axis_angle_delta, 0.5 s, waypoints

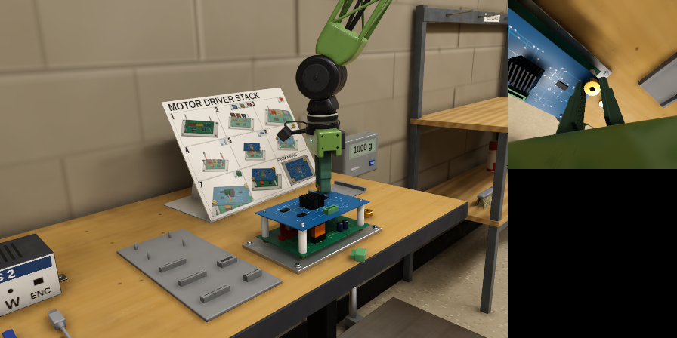R 878 1 871, 0 0 -100, 50 -87 0, 24. Base. Camera 649 840 1157, 41 -88 -26, -91 -41 -5

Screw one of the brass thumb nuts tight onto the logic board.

position: 0.0 0.1 0.1; rotation: 0.00 0.00 -1.00 17.2; gripper: 3.9
base: 0.0 0.0 0.0
